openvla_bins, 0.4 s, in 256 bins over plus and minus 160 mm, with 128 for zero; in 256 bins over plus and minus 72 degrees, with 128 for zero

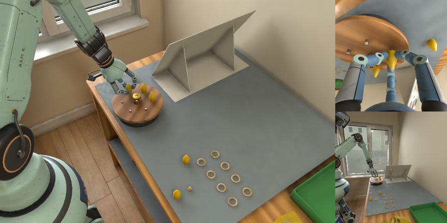R -155 -93 1067, 37 53 76, 32 -84 43, 18, tips 0 -16 145, 15 9 146, -16 9 145. Base. Camera 844, -1 -65 -76

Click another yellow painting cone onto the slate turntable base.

129 129 129 129 129 128 5 128 127 129 127 129 128 129 129 128 128 128 128
